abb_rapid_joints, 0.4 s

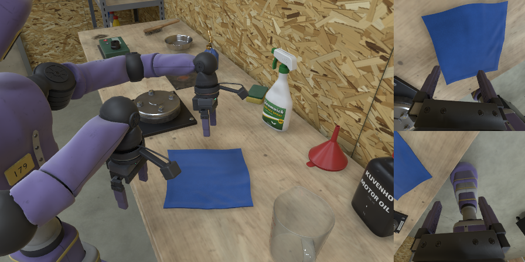R joints 99 11 -79 94 -84 101 -96, 326 32 187, 0 0 -100, 0 -100 0, 68. L joints 60 72 -44 83 88 -92 13, 372 361 129, 16 -19 -97, 10 -97 21, 68. Torso joints 413. Camera 608 -323 659, -30 74 -60, 93 37 -1
T_ROB_R: MoveAbsJ [98.6,11.3,-79.2,94.3,-84.1,101.3,-95.9], vmax, fine, tool0;
T_ROB_R: g_MoveTo 68.0;
T_ROB_L: MoveAbsJ [60.3,72.3,-43.9,82.6,88.3,-92.0,12.9], vmax, fine, tool0;
T_ROB_L: g_MoveTo 68.0;
Set_torso [413.1];

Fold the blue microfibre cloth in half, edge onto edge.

T_ROB_R: MoveAbsJ [98.6,11.2,-79.2,94.5,-84.1,101.3,-95.7], vmax, fine, tool0;
T_ROB_L: MoveAbsJ [83.9,52.7,-70.0,71.7,78.8,-87.3,21.0], vmax, fine, tool0;
